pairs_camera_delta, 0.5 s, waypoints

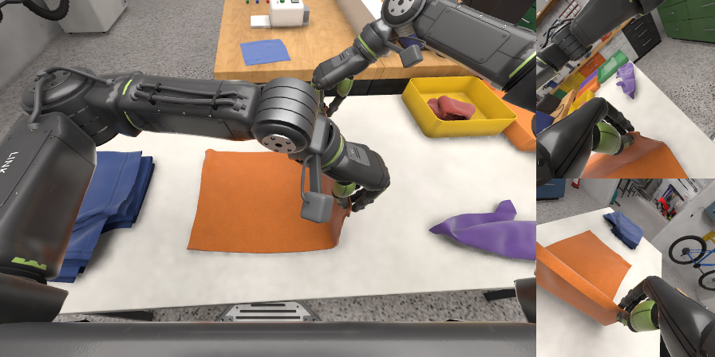R 136 -158 537, 2 57 82, -100 6 -1, 2, tips 16 38 125, 22 54 127, 4 56 127, -13 47 121, -28 49 109. L 145 43 396, 11 56 82, -99 10 6, 1, tips 14 -37 125, 22 -53 126, 3 -53 127, -13 -48 122, -28 -49 109. Base. Head 0 55. Camera 509, 0 -57 -82

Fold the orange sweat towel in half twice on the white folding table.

R: position x=-73 y=+1 z=-6 rotation rx=-0.1 ry=+1.3 rz=-1.1 grip=-2 thumb thumb_x=+1 thumb_y=+18 thumb_z=-6 index index_x=-1 index_y=-10 index_z=-4 middle middle_x=+1 middle_y=-6 middle_z=-3 ring ring_x=+0 ring_y=+0 ring_z=+0 little little_x=+0 little_y=+0 little_z=+0 | L: position x=-72 y=+2 z=-5 rotation rx=+0.0 ry=+3.0 rz=-2.2 grip=-1 thumb thumb_x=+2 thumb_y=-18 thumb_z=-6 index index_x=-2 index_y=+12 index_z=-4 middle middle_x=+1 middle_y=+7 middle_z=-3 ring ring_x=+0 ring_y=+0 ring_z=+0 little little_x=+0 little_y=+0 little_z=+0 | base forward=+0 left=+0 turn_left=+0.0
